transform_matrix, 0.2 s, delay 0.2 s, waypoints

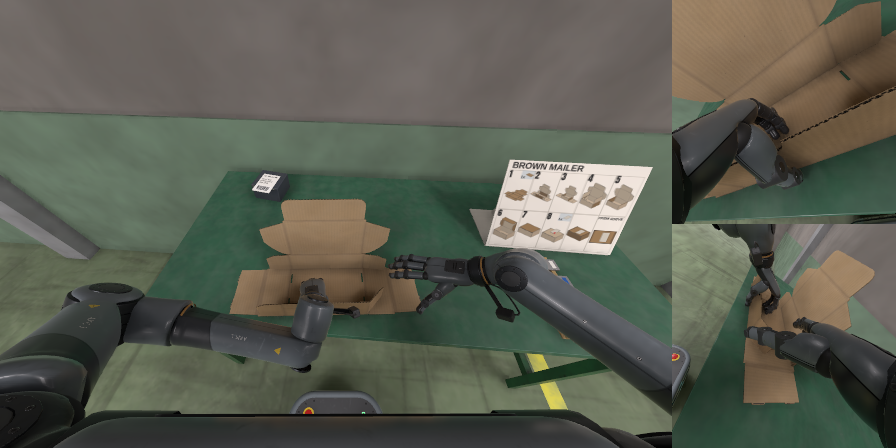R 386 -236 107, 6 12 -99, 41 90 14, 72, tips 89 56 96, 33 140 99, 6 149 104, -21 141 100. L 385 48 18, -1 -1 -100, -98 -20 1, 58, tips 17 -7 123, 27 -80 124, 6 -83 124, -15 -78 121. Base. Head 0 49. Camera 123 0 667, 66 0 -75, 0 -100 0
right matrix: -0.909 0.414 0.059 0.386 0.418 0.900 0.123 -0.236 -0.002 0.136 -0.991 0.107; gripper: 0.072; thumb: 0.089 0.056 0.096; index: 0.033 0.140 0.099; middle: 0.006 0.149 0.104; ring: -0.021 0.141 0.100
left matrix: 0.204 -0.979 -0.008 0.385 -0.979 -0.204 -0.008 0.048 0.006 0.009 -1.000 0.018; gripper: 0.058; thumb: 0.017 -0.007 0.123; index: 0.027 -0.080 0.124; middle: 0.006 -0.083 0.124; ring: -0.015 -0.078 0.121
base: 0.000 0.000 0.000
head: -0.002 0.852

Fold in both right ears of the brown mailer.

right matrix: -0.909 0.413 0.056 0.388 0.417 0.901 0.123 -0.236 0.000 0.135 -0.991 0.105; gripper: 0.030; thumb: 0.065 0.099 0.076; index: 0.033 0.142 0.097; middle: 0.006 0.149 0.105; ring: -0.021 0.143 0.098
left matrix: 0.198 -0.979 -0.054 0.385 -0.980 -0.197 -0.015 0.050 0.004 0.056 -0.998 0.004; thumb: 0.017 -0.009 0.123; index: 0.027 -0.082 0.125; middle: 0.006 -0.083 0.125; ring: -0.016 -0.078 0.121
head: -0.005 0.854
